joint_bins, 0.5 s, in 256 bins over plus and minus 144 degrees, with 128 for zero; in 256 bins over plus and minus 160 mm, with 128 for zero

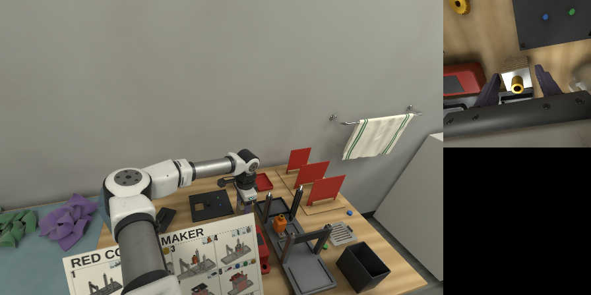R joints -22 93 103 95 88 77 14, 727 -219 54, 0 0 -100, 100 7 0, 63. Torso joints 671. Base. Camera 256 -20 680, 80 -19 -57, -23 -97 0

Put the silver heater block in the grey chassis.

128 128 128 128 128 128 128 54 128 128 128 128
